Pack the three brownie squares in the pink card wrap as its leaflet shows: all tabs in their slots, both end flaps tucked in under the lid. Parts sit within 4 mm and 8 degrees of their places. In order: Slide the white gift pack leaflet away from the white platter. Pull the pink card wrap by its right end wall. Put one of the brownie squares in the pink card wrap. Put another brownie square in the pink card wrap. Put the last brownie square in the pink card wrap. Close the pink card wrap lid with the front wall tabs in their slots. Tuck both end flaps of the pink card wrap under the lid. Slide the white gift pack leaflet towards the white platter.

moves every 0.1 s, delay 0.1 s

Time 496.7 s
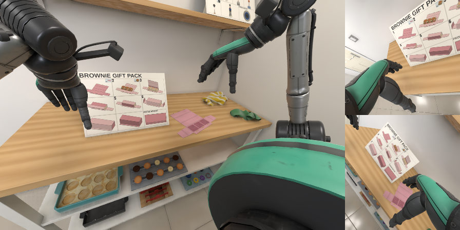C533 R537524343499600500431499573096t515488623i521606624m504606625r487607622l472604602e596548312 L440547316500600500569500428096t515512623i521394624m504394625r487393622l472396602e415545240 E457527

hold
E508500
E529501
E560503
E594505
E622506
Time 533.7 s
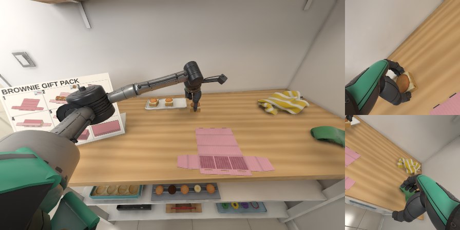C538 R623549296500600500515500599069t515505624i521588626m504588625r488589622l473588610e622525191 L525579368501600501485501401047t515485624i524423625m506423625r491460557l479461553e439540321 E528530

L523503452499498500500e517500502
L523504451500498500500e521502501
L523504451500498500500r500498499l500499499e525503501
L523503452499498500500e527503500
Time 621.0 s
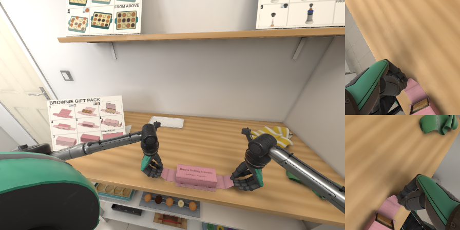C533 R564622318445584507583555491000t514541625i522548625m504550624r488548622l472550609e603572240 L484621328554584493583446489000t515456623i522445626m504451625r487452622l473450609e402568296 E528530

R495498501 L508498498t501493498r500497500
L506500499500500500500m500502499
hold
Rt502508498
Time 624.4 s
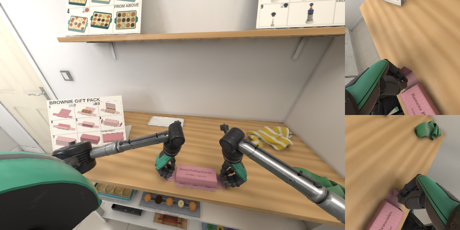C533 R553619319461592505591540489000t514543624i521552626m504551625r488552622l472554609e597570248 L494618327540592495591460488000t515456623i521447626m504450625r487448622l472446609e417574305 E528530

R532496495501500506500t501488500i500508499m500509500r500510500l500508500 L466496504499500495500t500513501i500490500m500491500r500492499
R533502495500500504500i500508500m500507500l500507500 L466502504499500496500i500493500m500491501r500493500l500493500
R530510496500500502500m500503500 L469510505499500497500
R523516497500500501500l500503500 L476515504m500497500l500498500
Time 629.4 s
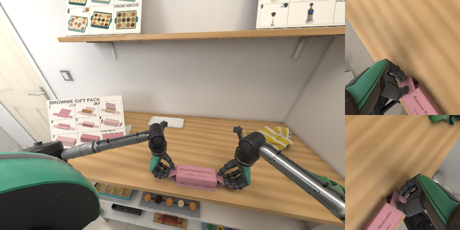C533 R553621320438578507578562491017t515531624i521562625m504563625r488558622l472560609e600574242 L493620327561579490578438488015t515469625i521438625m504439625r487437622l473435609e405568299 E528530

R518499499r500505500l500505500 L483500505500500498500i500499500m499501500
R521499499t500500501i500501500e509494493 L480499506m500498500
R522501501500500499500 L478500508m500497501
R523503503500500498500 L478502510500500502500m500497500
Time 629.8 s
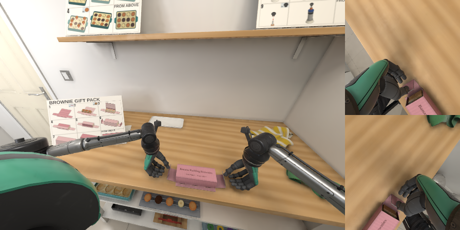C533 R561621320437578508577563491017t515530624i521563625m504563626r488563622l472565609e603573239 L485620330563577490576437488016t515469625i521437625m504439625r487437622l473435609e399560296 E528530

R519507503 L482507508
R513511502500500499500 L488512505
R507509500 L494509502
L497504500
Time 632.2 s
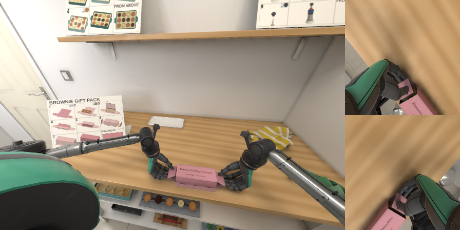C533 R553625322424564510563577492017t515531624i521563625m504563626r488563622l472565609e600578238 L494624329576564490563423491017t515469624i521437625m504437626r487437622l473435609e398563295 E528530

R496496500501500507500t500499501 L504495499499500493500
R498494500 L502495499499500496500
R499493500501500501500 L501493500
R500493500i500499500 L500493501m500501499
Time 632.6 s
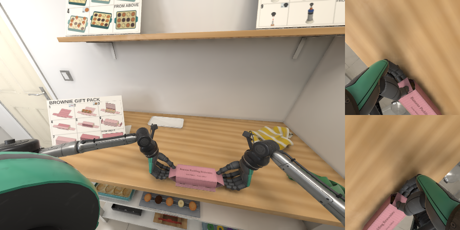C533 R552622322420559511558581493018t515530625i521564626m504564626r488563622l472565609e601578237 L495622329580559489558419492017t515469624i521437625m504437626r487437622l473435609e397561294 E528530

Rt500501500m500499499 Li500501500
hold
hold
R497497500t500495500i500504500m501504500r500505500l500505500 L503497499t500505500i500495500m500495500r500495500l500495500
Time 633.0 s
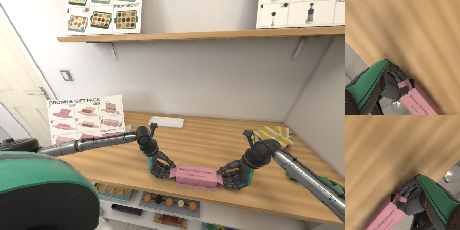C533 R552622322420559511558581493017t515531625i521563626m504563625r488563622l472565609e601578237 L495621329580559489558419492017t515469624i521437626m504437625r487437622l473435609e397560294 E528530

R494494501t500493500i500507499m501508500r500507500l500508500 L506494499t500507500i500492500m500492500r500493500l500493500
R491493501499500498500i500508499m501508500e499495506 L508493498500500502500i500491499m500491499
R490495501499500496500i500506499m500505500 L510495498500500504500i500494499
R489497502499500493500m500501500 L513497498501500507500
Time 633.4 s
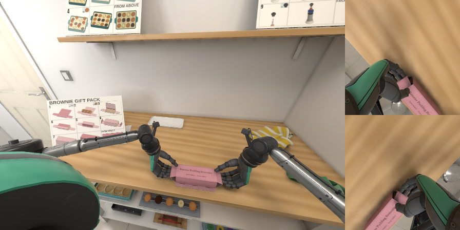C533 R549620322421560511560580492031t515525625i521571625m505571625r488570622l472572609e601578238 L497619329579560489560420492032t515475624i521429625m504429625r487430622l473428609e398562295 E528530

R488499502498500490500i500501500m499499500 L513499498502500510500i500501501m500501501
R489499502498500489500i500498501 L512500498502500511500i500503501m500502501
R491500501499500491500m499498500 L509500498501500509500m500503501
R491500501499500492500i500497501 L508500498501500508500
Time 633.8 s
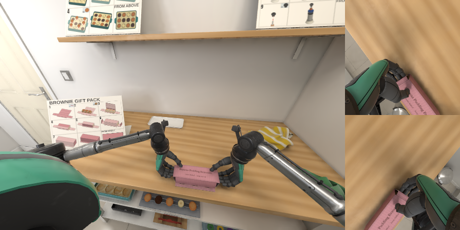C533 R545619323431572509571570491033t515524625i521572626m504571625r488570622l472573609e597575244 L502619328569572491571430490033t515476624i521429626m504428625r487430622l473428609e409572300 E528530

R492500501499500493500i500497500 L508500498501500507500i500502500
Rm500498500 L506500498501500504500m500502500
R498501500500500499500 Li500502500m500503500
Rm501498500 L502501499i500502499
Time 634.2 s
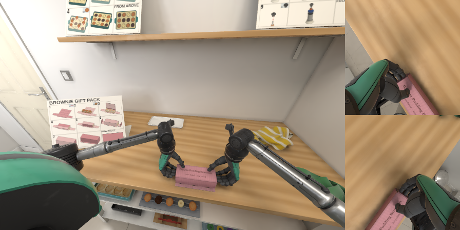C533 R543620323436577509576564490031t515524625i521570626m503570625r488570622l472573609e595574247 L503619328564577492576436489032t515476624i521429626m504429626r487430622l473428609e414574303 E528530

hold
Li500502499m500503499
R498500500m500498500
R497501500i500498499
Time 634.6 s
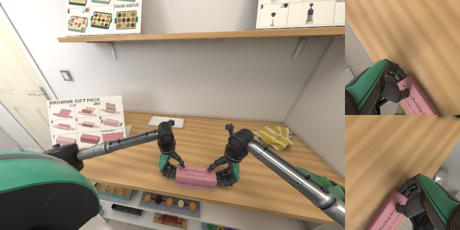C533 R543620323437577509576564490031t515524625i521570626m504570625r488570622l472573609e595574247 L503619328564577492576436489031t515476624i521431625m504429625r487430622l473428609e414574303 E528530

R496501500 L502501499
R496501500 Li500501500
R497501500i500499500
hold
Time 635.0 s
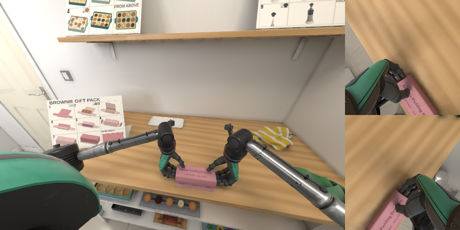C533 R543620323437577509576564490030t515524625i521569625m504570625r488570622l472573609e595575247 L504619328564577492576436489031t515476624i521431625m504430625r487430622l473428609e414574303 E528530

hold
R506497499 L494497500
R513493498i500501500 L487493502i500500501m501503500
R518487497500500499500i500501500m500501500 L483486503500500501500m500501500
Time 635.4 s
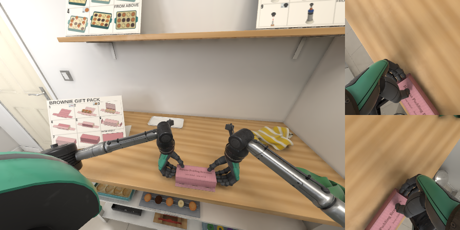C533 R545618323436577509576564490030t515524625i521569625m504568625r488570622l472573609e596574246 L501618328564577492576436489030t515476624i521431625m504432625r487430622l473428609e411572302 E528530

R519481496499500498500 L482480502500500502500i500499500m500499500
R520475497499500497500 L481475503500500503500m500498500
R519473497499500496500 L482473503500500504500
R515476498e509485500 L485477503500500504500
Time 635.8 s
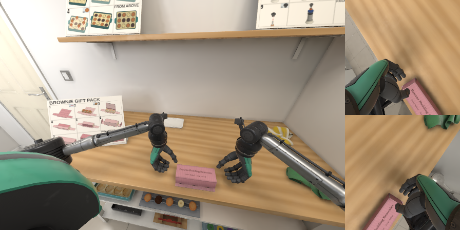C533 R553609322440579508579561489031t515524625i521570625m504570625r488570622l472573609e600570245 L493608330560579492579439489031t515476624i521430625m504431625r487430622l473428609e406566302 E528530

R512482499500500498500e509484500 L489483502
R507490499e506489500 L494490501
hold
hold
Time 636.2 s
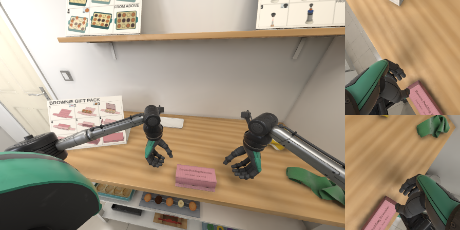C533 R557604321441580508580559489031t515524625i521570625m504570625r488570622l472573609e603565245 L490603330559580492580441489031t515476624i521430625m504430625r487430622l473428609e405563302 E528530

hold
R501492495500495497500t500494500i500506500m500505500r500505500l500505500e506491499 L498492509501504502500t500506500i500494500m500494500r500494500l500494500
R503484489501490495500t500489500i500511500m500511500r500511500l500511500e511481497 L495484519503509503500t500511500i500489500m500488500r500488500l500489500e504493507
R504479486502487494500t500484500i500516500m500516500r500516500l500515500e514475495 L492476528504513503500t500516500i500484500m500484500r500486500l500484500
R504477485502485494500t500482500i500517500m500518500r500518500l501513499e514473494 L490472533504516503500t500515500i500485500m500485500r500485500l500486499
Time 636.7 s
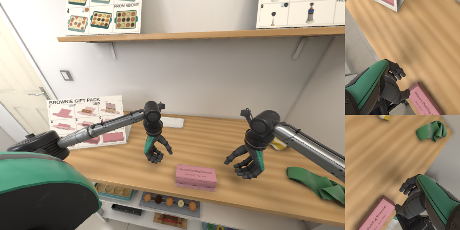C533 R558600318445583504583556498045t515517625i521577625m504577625r488577622l472580610e607558244 L488599335556582489580443481046t515483624i521423625m504422625r487422622l473420609e406560304 E528530

R504477484501484494500t500482500i500518500m500518500r500518500l501512497e513473493 L488471536504517504500l500492499e506486510
R505476485501485494500t500482499i500516500m500518500r500517499l500513495e511474493 L486473538505517505500l500497499e505484510
R505476485501485494500t500485498i500512500m500515500r500515499l500512495e509477493 L483476540505518504500
R504477484501485494500l499510495e509479491 L480481540505518504500
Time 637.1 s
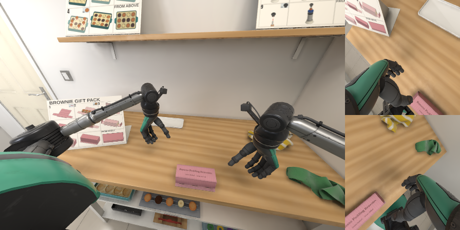C533 R560590311453588495586547518090t515495624i521600625m504600626r487600622l472597606e612548241 L482587351547586481575450458070t515495624i521410625m504410625r487410622l472409608e409555308 E528530

R503478486501486494500i500505499e508478491 L477484541505518504500
R503482488501489495500i500503499e506483492 L475488541505518505500
R502490493501494498500 L474490541506517505500
R501497498500498500500 L474491541506517504500
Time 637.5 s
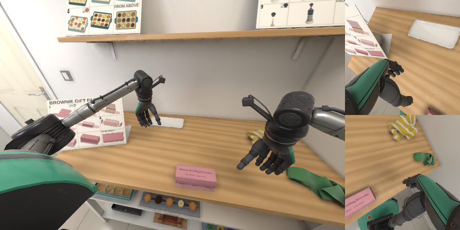C533 R562582306462592489585540535096t515488623i521605624m504606626r487607621l472605602e615541238 L471581368535590475564457436070t515496624i521410625m504410625r487410622l472408608e410552310 E528530

R500500500 L474491541505518504500
L474491542505518505500
L474491542506518505500
L474491541506518504500
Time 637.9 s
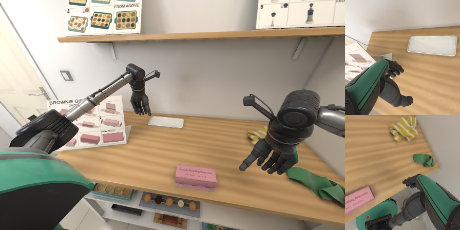C533 R562582305461591489584540536096t515488623i521605625m504606626r487607621l472605602e614541238 L459576385522594473547466419070t515496624i521410625m504410625r487410622l472408608e413550313 E528530

L474491540506517504500
L473491540506517505500
L472492537506518505500
L471493532505517504500
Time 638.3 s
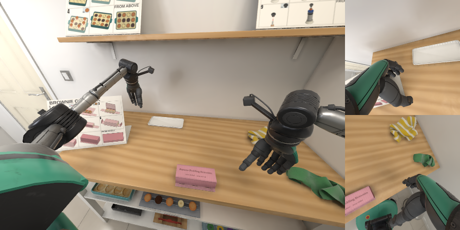C533 R562582306461591489584540536096t515488623i521605625m504606626r487607621l472605602e615541238 L447572403509596475525474407070t515496624i521410625m504410625r487410622l472408608e420546317 E528530

L469496522504511503500
L467499512503505502500
L466501504
L466501499
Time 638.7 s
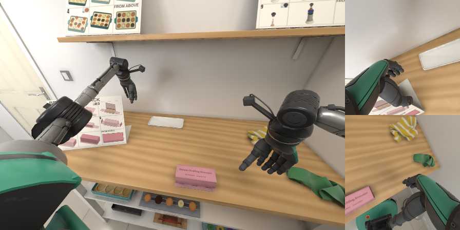C533 R562582306461591488584540536096t515488623i521605625m504606626r487607621l472605602e614541238 L433571410503598478512478403070t515496624i521410625m504410625r487410622l472408608e420543318 E528530

L466502496
L467502496
L467502496
L467501496
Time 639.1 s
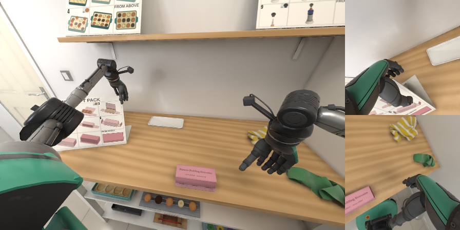C533 R562582306461591488584540536096t515488623i521605625m504606626r487607621l472605602e615541238 L418572409503598479512479403070t515496624i521410625m504410625r487410622l472408608e415543315 E528530

L469501496
L474501496
L485501498
hold
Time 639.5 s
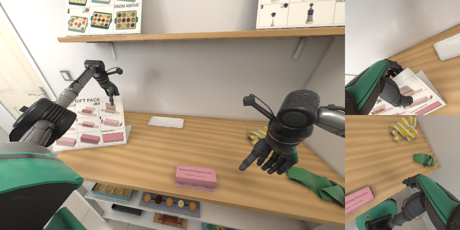C533 R562582306461591489584540536096t515488623i521605625m504606626r487607621l472605602e615541238 L406572407503598479513479403070t515496624i521410625m504410625r487410622l472408608e412542313 E528530

hold
hold
hold
hold
